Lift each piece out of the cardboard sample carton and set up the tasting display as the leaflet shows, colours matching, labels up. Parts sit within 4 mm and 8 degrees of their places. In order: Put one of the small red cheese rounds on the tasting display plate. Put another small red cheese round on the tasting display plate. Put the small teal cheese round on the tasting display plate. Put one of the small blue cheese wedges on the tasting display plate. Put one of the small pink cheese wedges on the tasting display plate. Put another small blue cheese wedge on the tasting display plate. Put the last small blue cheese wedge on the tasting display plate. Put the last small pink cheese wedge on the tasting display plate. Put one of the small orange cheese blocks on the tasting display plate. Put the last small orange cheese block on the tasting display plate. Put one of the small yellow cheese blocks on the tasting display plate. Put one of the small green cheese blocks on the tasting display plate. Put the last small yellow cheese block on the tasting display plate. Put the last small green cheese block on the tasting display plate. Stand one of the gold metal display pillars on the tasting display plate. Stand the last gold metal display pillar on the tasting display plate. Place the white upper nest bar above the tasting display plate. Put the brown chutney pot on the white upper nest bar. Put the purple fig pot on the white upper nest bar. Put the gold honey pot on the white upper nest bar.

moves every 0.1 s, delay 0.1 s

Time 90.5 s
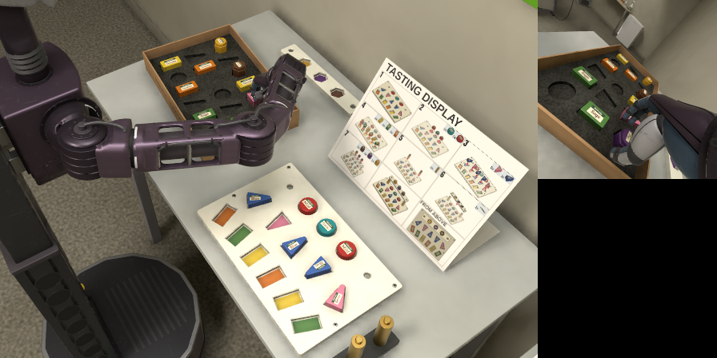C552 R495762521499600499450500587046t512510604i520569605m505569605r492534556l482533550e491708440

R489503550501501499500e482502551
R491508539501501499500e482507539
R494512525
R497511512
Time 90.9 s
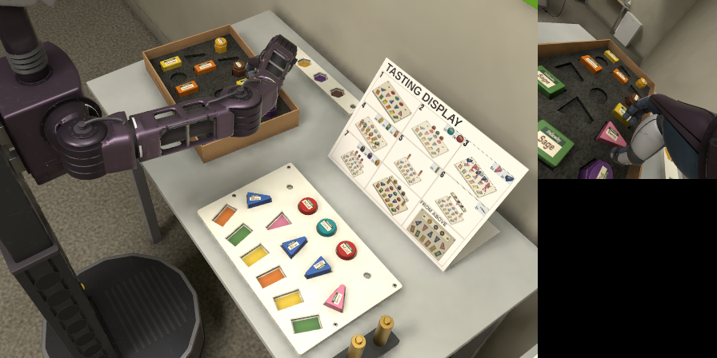C552 R492765536499600500451500587046t512510604i520569605m505569605r492534556l482533550e485709455

R499508504
R499504500
hold
hold
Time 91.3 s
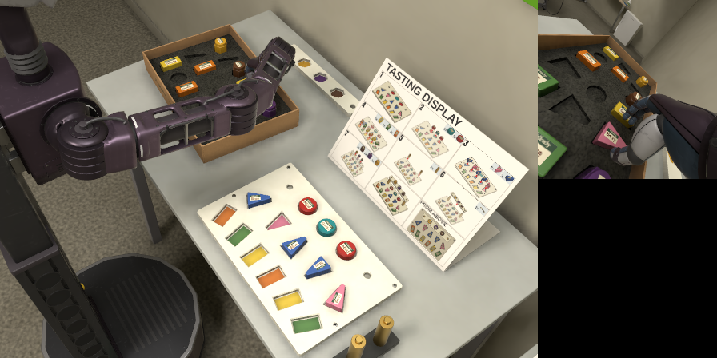C552 R492768538500600500451500587046t512510604i520569605m505569605r492534556l482533550e483712458

hold
R499511500t501504500i500498500m500498500
R499521500t501510500i499495500m500495499r500500498l500500499
R499522500t501504500i500498500m500498500r500500499
R499515500t500499500r499500500l501500500
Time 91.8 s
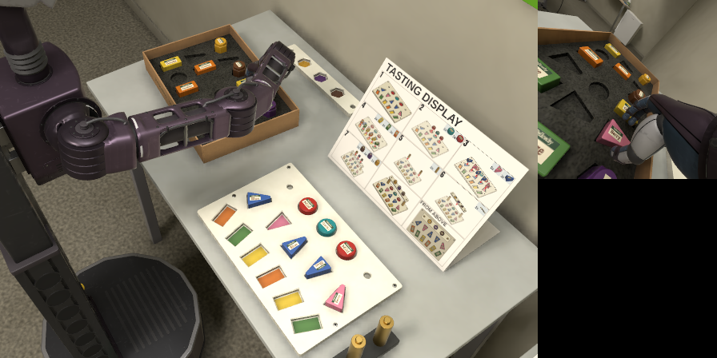C552 R492772538500600500451500587041t513513604i520567605m505567605r492534555l482533550e482715459

R499507500i500501500r500500501l500500501
Rr500500501
Rt500498500
hold
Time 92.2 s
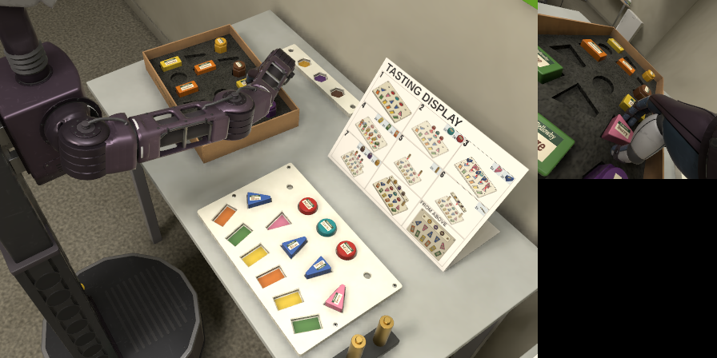C552 R492776538500600500451500587041t513512604i520566605m505566605r492534556l482533550e481717460

hold
Rt500512500i500488500m500488500
R499498500
Rt500509500i500491500m500492500
Rt500505499i500498499m500498499r500500499l501500499
Rt501511497i499494498m500497498r500500498l501500498
